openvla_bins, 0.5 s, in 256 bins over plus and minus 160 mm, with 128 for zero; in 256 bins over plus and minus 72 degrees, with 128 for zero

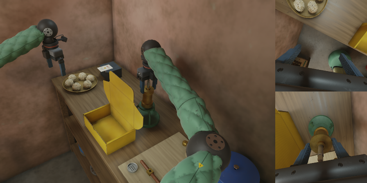R 52 -14 1040, -3 80 60, 85 -29 44, 59. L -411 -114 1073, -3 81 59, 75 41 -52, 110. Base. Camera 804, 3 -80 -59

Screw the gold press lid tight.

128 128 128 129 119 121 163 128 128 128 128 128 128 255 128 128 128
